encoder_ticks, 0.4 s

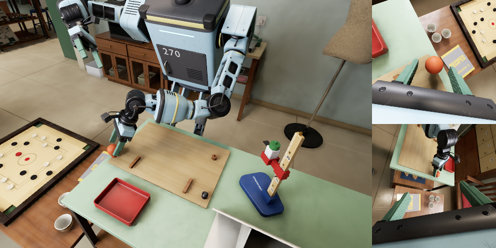R joints -21 97 55 131 114 -47 -79, 427 -243 305, 37 65 -66, 73 24 64, 110. L joints 76 6 -57 80 37 -75 16, 596 -42 62, 39 -32 -86, -63 -77 0, 68. Torso joints 416. Base. Camera 988 425 638, -71 -31 -63, -43 90 4
1809,3146,2679,3538,3343,1516,1154,110,2912,2120,1398,2957,2464,1195,2235,68,416,0,0,2048

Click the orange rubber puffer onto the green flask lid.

1809,3146,2679,3538,3344,1516,1153,110,2906,2097,1391,2894,2452,1243,2216,68,416,0,0,2048
